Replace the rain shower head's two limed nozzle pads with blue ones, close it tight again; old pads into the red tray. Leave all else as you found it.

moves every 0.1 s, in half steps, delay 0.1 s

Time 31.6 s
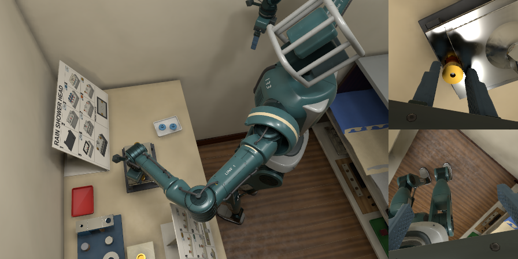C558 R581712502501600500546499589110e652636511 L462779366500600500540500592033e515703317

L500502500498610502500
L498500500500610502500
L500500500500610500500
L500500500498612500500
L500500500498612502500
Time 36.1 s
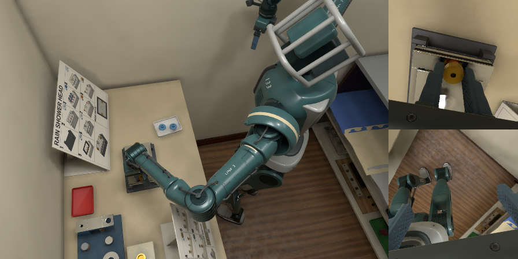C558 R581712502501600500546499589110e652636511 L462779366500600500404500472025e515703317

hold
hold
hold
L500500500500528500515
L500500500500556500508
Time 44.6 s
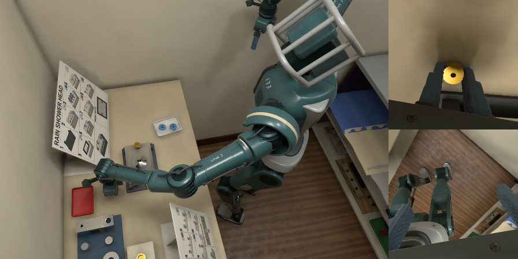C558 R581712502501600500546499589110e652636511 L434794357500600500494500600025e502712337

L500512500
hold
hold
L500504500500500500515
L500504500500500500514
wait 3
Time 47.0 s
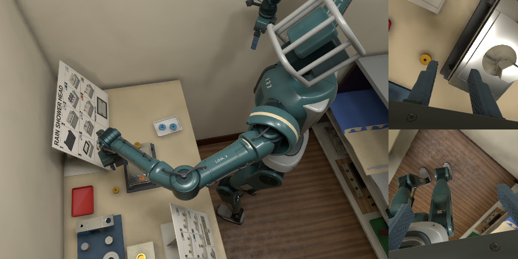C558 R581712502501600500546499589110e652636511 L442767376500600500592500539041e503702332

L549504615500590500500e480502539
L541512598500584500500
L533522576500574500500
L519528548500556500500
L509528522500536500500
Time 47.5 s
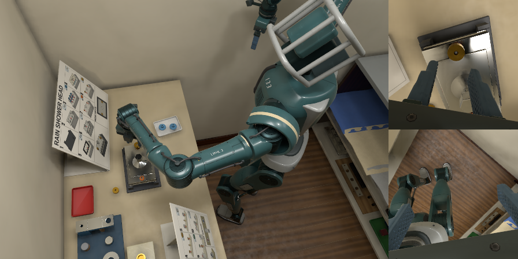C558 R581712502501600500546499589110e652636511 L453770401500600500594500466041e498703342

L503518507502518500500
hold
L500500500
hold
L500502500500500500496
L500514498
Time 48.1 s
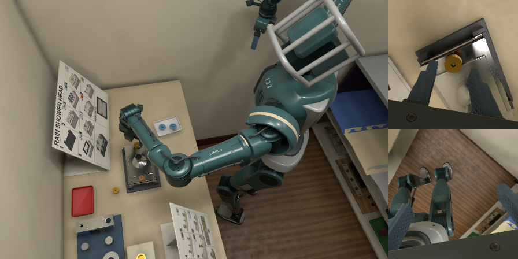C558 R581712502501600500546499589110e652636511 L453773403500600500589501455041e498705343

L500528498
L498534500
L498530500
L500518500
hold
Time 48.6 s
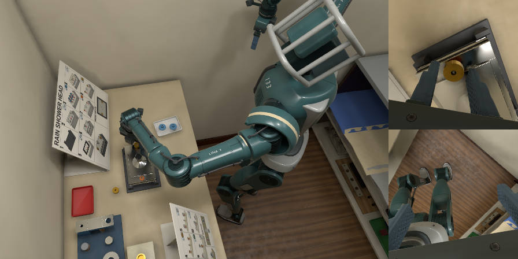C558 R581712502501600500546499589110e652636511 L453780402500600500589500455037e498707344

hold
L500500500500500500464
hold
hold
hold
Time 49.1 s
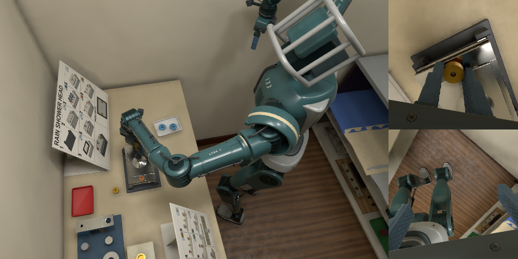C558 R581712502501600500546499589110e652636511 L453780402500600500589501455026e498708344

hold
hold
L500500500500474498500
L500500500500446498500e497496504
L500500500500420498500
L500500500500404498500
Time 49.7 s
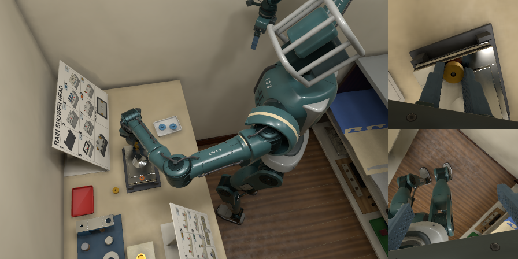C558 R581712502501600500546499589110e652636511 L453780402500600500594500466024e498707344

L500500500500396498500
L500500500500394498500e500496500
L500500500500394498500
L500500500502394498500
L498500500502394498500
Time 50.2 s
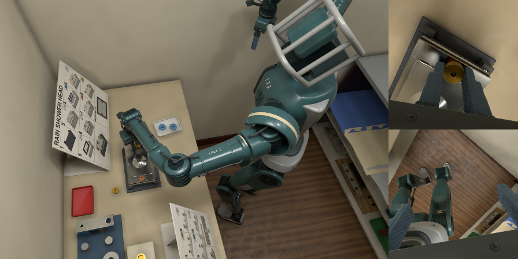C558 R581712502501600500546499589110e652636511 L453780402500600500581501559024e498707345

L498500500502394498500
L500500500502394498500e500500500
L500500500502394500500
L500500500502394500500
L498500500502394498500
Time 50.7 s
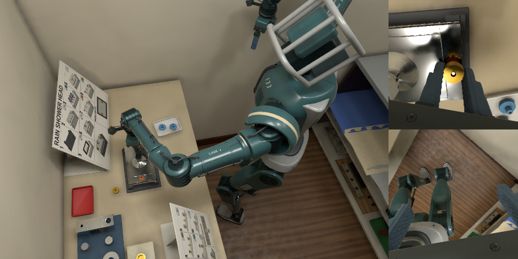C558 R581712502500600500546499589110e652636511 L453780402500600500508500600024e498708345

L498500500502394498500e500498498
L498500498502394500500
L500500498500394500500
L500500498500394500500
L500500498500394500500
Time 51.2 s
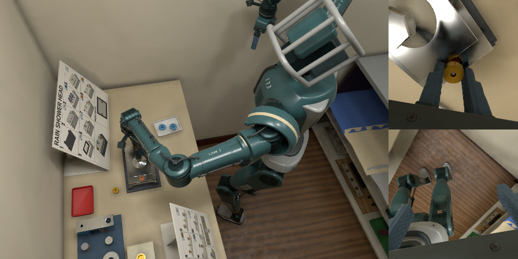C558 R581712502501600500546499589110e652636511 L453780403500600500417500556024e498709345

L500500498500398500500e500500500
L500500498500412500500
L500500498500432500500
L500500498500460500500
hold
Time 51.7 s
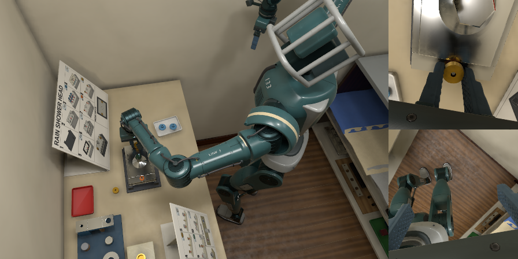C558 R581712502500600500546499589110e652636511 L453780403500600500403500477024e498710344

hold
hold
L500500498500528500514
L500500498500556500509
L500500498500584500500e498494502
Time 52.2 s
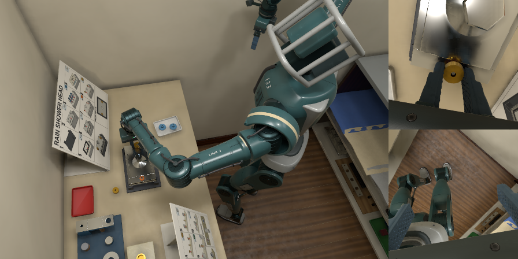C558 R581712502501600500546499589110e652636511 L453780402500600500403500477027e498710344

L502500500500602500500
L500498502500610500500
L500500502500610502500
L500500500500610502500e498494502
L500500500500610502500
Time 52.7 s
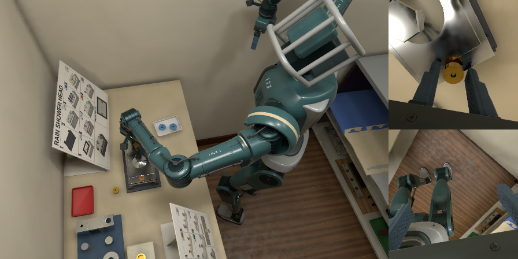C558 R581712502501600500546499589110e652636511 L453780402500600500420500561033e498709344

L500498500500610500500
L500500500498612500500
L500500500498612502500e497494504
L500502502500610502500
L500500500500610500500
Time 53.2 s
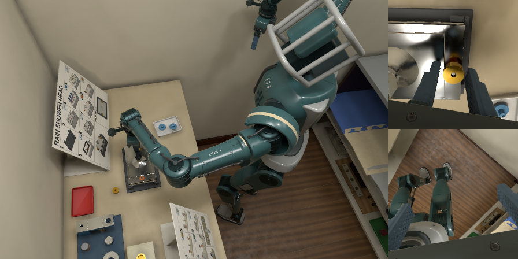C558 R581712502501600500546499589110e652636511 L453780402500600500499500600033e498708345

L500500500500610500500
L500500500500610502500e498494502
L500500500500610502500
L500500500498612502500
L500500500498612500500
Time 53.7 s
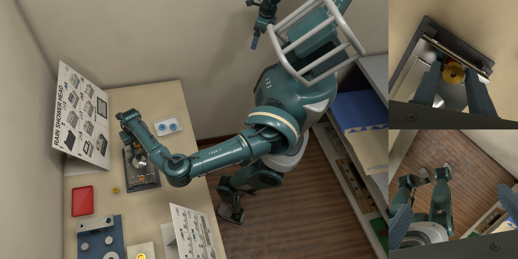C558 R581712502501600500546499589110e652636511 L453780402500600500583500555033e498707344

L500500500500610500500
L500500500500610502500e498496502
L500500500500610502500
L500498500500610502500
L500500500498610500500e500498502
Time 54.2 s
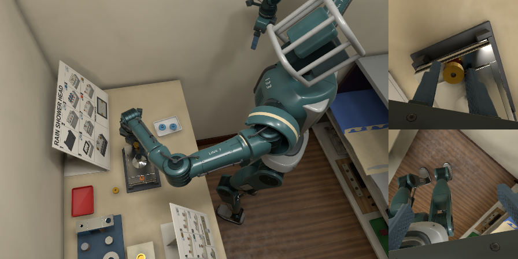C558 R581712502501600500546499589110e652636511 L453780403500600500587500450033e498707345

L500502500498612502500
L500500500500612502500
L500500498500610500500e500496498
L498500500500610500500
L498500502500608502500
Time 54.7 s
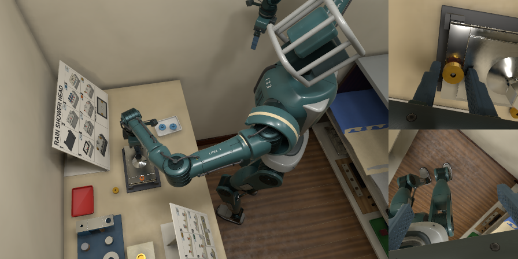C558 R581712502501600500546499589110e652636511 L453780402500600500505500400033e498707345

L500500502500594502500
L500500500500568500485e500496500
L500500498500514500500
L500500500500460500500
L500500500500420500500
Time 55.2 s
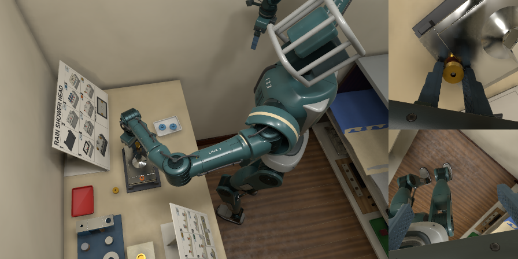C558 R581712502500600500546499589110e652636511 L453780402500600500443500418026e498706345

L500500500500400498500e500498500
L500498500500392498492
L500498500500388498500
L500498500500388500500
L500500500500390500500e500498500
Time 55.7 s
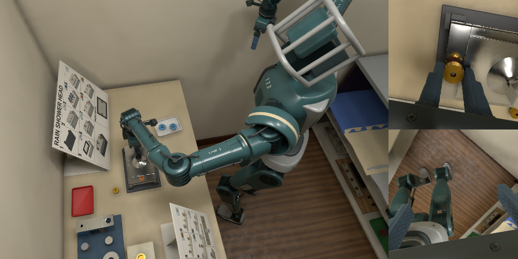C558 R581712502501600500546499589110e652636511 L453780402500600500526500403025e498707345

L500500502502390500500
L500500502502388500500
L500498502502388498500
L500498502502390498500e500500500
L500500502502390500500
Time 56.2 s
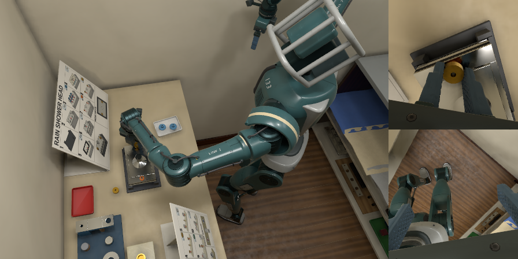C558 R581712502501600500546499589110e652636511 L453780402500600499592500461025e498708345

L500500502502390500500
L500500502502390498500e500496498
L498500502502388498500
L498500502502388498500
L498500502502390500500
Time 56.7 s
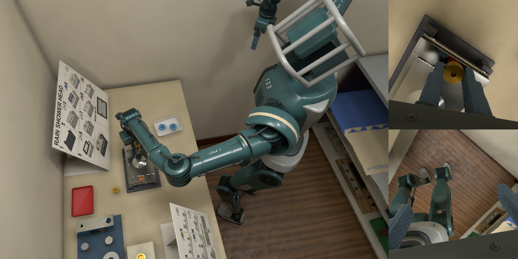C558 R581712502501600500546499589110e652636511 L453780402500600500577500564025e498707345

L498500502502390500500
L498500502502388498500
L498500502502388498500e500498500
L498500502502390500500
L498500500502390500500
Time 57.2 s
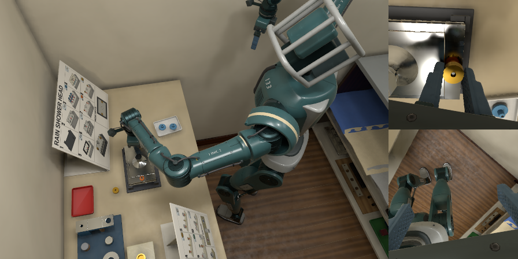C558 R581712502500600500546499589110e652636511 L453780402500600500487500599025e498708345

L498500500502388500500
L498500500502388500500e500498498
L498500500502390500500
L498500500502390500500
R500500500 L498500500500392500500
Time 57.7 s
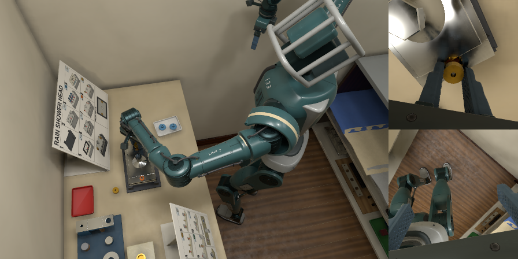C558 R581712502500600500546499589110e652636511 L453780403500600500410500543025e498708345

L498500500500406500500
L498500500500428500500
L498500500500458500500e500494500
hold
hold
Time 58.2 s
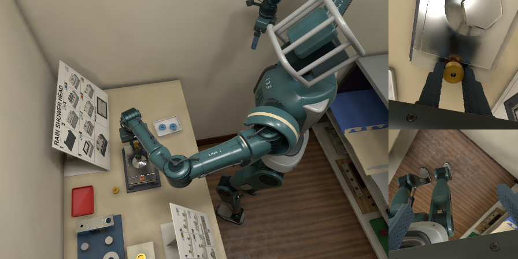C558 R581712502500600500546499589110e652636511 L453780403500600500404500472025e498709345

hold
L500500500500528500515
L500500500500558500508
L500500500500584500500
L500500500500600500500
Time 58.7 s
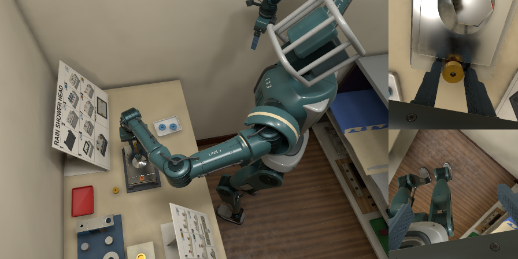C558 R581712502501600500546499589110e652636511 L453780403500600500401500483031e498709345

L500500500500608500500e498492502
L500500500500610502500
L500500500500612502500
L500500500500612500500
L500500500500610500500
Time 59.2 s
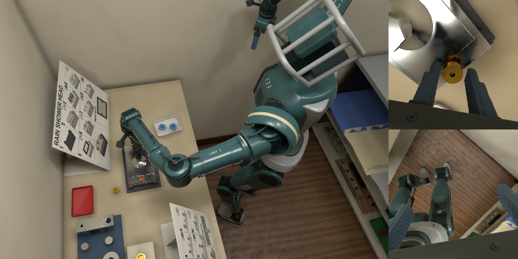C558 R581712502501600500546499589110e652636511 L453780403500600500434500575033e498708345

L500500500500610500500e497496504
L500500498498610502500
L500500500500610502500
L502500500500612502500
L500500500500612500500e498492502
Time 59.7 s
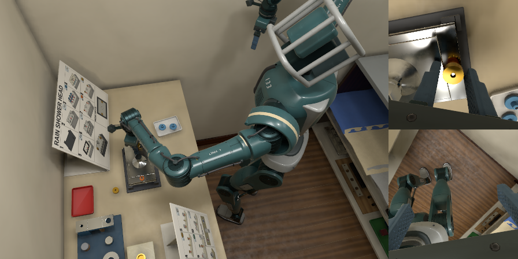C558 R581712502500600500546499589110e652636511 L453780402500600500518500598033e498708345

L500500500498610500500
L500500502498610502500
L500500500500610502500
L500500500500612500500
L500500498500610500500e500492498
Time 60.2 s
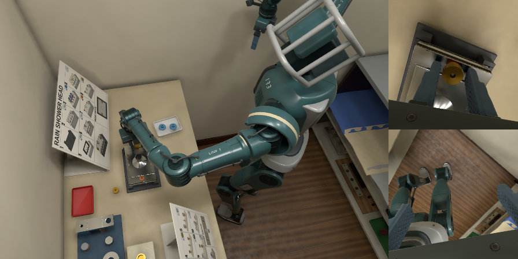C558 R581712502501600500546499589110e652636511 L453780403500600500593500537033e498707345

L500500500500610502500
L498500500500610502500
L500500500500612502500
L500500500500612502500
L500500500498610502500e500492500
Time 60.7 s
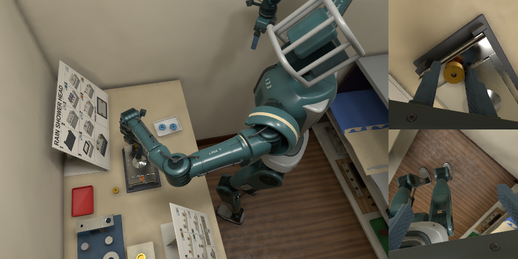C558 R581712502501600500546499589110e652636511 L453780402500600500582500442033e498707345

L500500500498610500500
L500498502500610500500
L500500500500610500500
L500500498500608502500
L500500500500594502500e500492498
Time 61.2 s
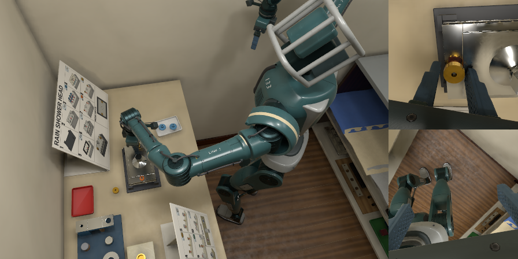C558 R581712502501600500546499589110e652636511 L453780403500600500485500401033e498707345

L500500500500568500485
L500500502500514500500
L500500500500460500500
L500500500500420500500
L500500500500400500500
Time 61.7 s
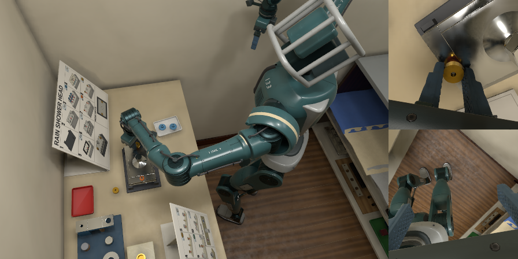C558 R581712502501600500546499589110e652636511 L453779402500600500452500412025e497706345

L500500500500392498492
L500500500502390498500e500496498
L500500500502388500500
L500500500500388500500
L500500502502390498500
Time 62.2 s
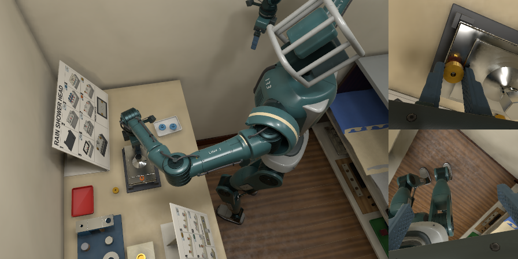C558 R581712502501600500546499589110e652636511 L453779402500600500544500410025e497706345

L500500502502390498500
L500500502502390498500e500498500
L500500502500388500500
L500500502500388500500
L500500502500390498500
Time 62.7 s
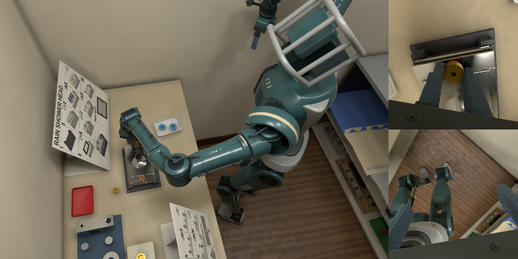C558 R581712502500600500546499589110e652636511 L453779402500600500599500489025e498707345

L500500502502390498500e500500500
L498500502502390500500
L498500502502390500500
L498500502502388500500
L498500502502388498500e500502500
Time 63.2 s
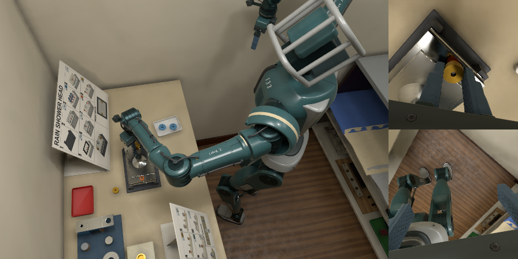C558 R581712502500600500546499589110e652636511 L453779402500600500563500578025e498708345

L498500502502390498500
L498500502502390500500
L498500500502388500500e500500498
L498500500502388500500
L498502500502390500500
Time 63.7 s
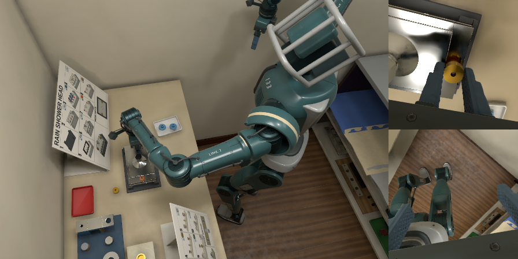C558 R581712502501600500546499589110e652636511 L453779402500600500478500597025e498708345

L498502500502390500500e500502500
L498502500502388500500
L498502500502388500500
L498500500502392500500e500500498
L498502500500408500500
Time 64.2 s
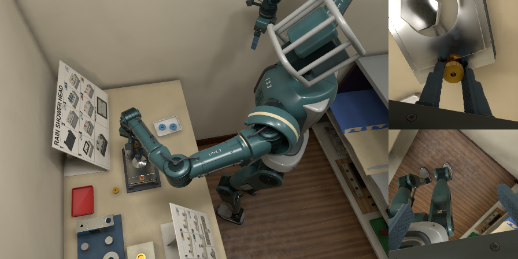C558 R581712502500600500546499589110e652636511 L453779403500600500403500523025e498709345

L498502500500428500500
L500502500500458500500
hold
hold
hold
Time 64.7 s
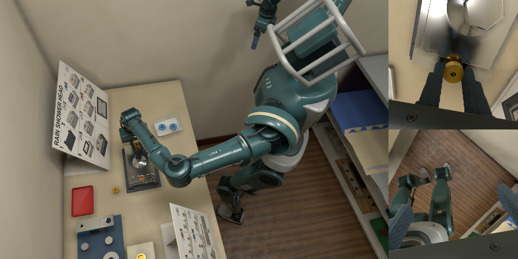C558 R581712502501600500546499589110e652636511 L453779403500600500404500471024e498709345

L500502500500526500514
L500502500500556500509
L498500500500584500500
L500498500500602502500e498492500
L500498500500610502500
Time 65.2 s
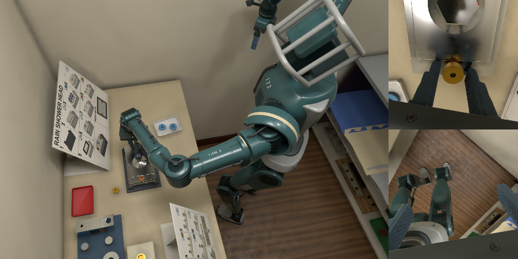C558 R581712502501600500546499589110e652636511 L453780402500600500400500496033e498709345

L500498500500610500500
L500500500500610500500
L500502500500610500500e500496500
L500502500500610502500
L500500502500610502500
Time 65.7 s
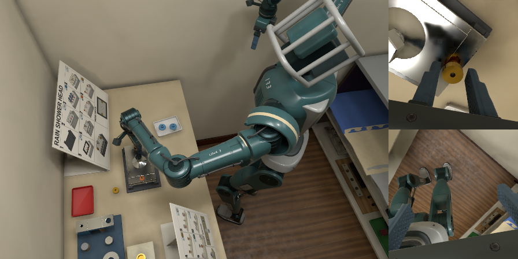C558 R581712502500600500546499589110e652636511 L453779402500600500450500587033e498708344

L500500500498612502500
L500500500498612500500e497496506
L500500500500610500500
L500498500500610500500
L500500500500610502500e500494498
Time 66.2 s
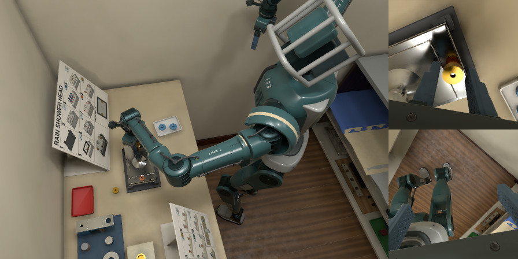C558 R581712502500600500546499589110e652636511 L453779403500600500547500589033e498708345

L500500500500610502500
L500500500500612502500
L500500498498612502500
L500500500498610502500
L500500500498610500500e497492504
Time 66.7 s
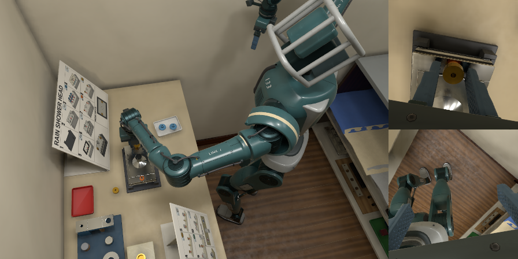C558 R581712502501600500546499589110e652636511 L453779402500600500600500508033e498707344

L500500500500610500500
L498500500500610500500
L500500500500610502500
L500500500500612502500
L500500500500612502500e500492498
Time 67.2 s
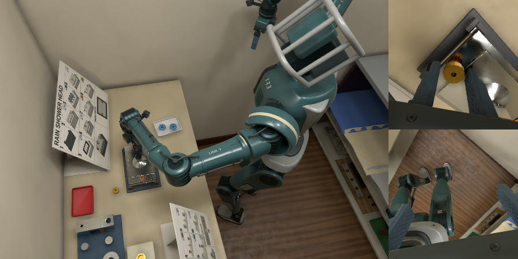C558 R581712502501600500546499589110e652636511 L453779402500600500561500421033e498707345

L500500500498610500500
L500500502500610500500
L500500500500608500500
L500500498500594502500
L500500500500568502485
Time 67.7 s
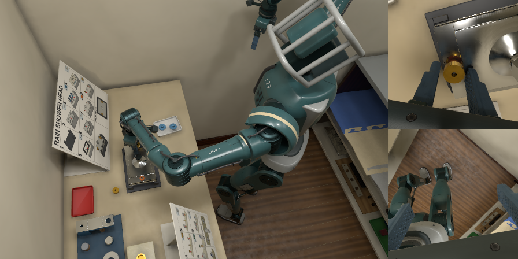C558 R581712502501600500546499589110e652636511 L453779402500600500466500406033e497707345

L500500500500514500500e500496500
L500500500500460500500
L500500500500420500500
L500500500500400498500e500496500
L500500500500392498492
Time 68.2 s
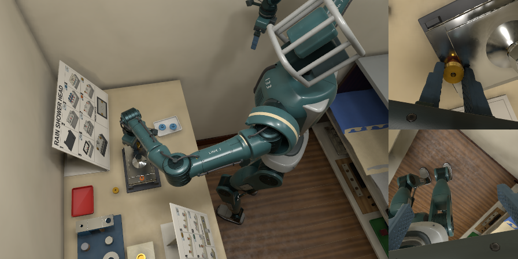C558 R581712502500600500546499589110e652636511 L453779402500600500467500406025e498707345

L500500500500390500500
L500500500502388500500
L500500500502388500500
L500500500502390498500e500500500
L500500502502390498500
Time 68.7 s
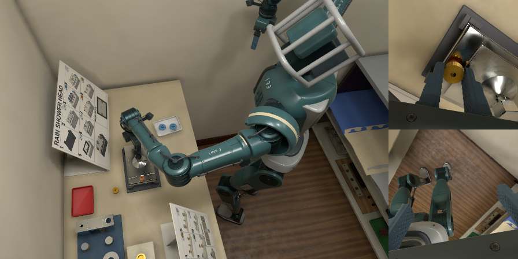C558 R581712502501600500546499589110e652636511 L453779402500600500553500415024e498707345

L500500502500388500500
L500500502500388500500
L500500502502390498500e500496498
L500500502502390498500
L500500502500390498500
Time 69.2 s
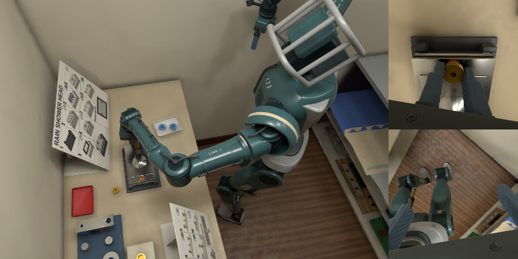C558 R581712502501600500546499589110e652636511 L453779402500600500600500509024e498707345

L498500502500390498500
L498500502502388500500
L498500502502388500500e500500500
L498500502502390500500
L498500502502390500500
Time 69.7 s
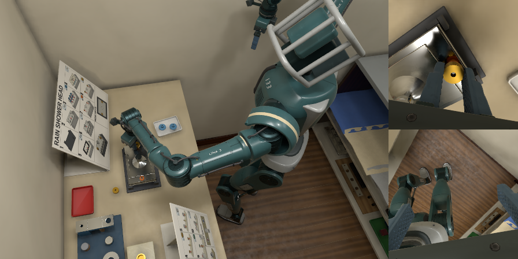C558 R581712502500600500546499589110e652636511 L453779402500600499546500589024e498708345

L498500502502388500500
L498500500502388500500e500498498
L498500500502390500500
L498500500502390500500
L498500500502388500500
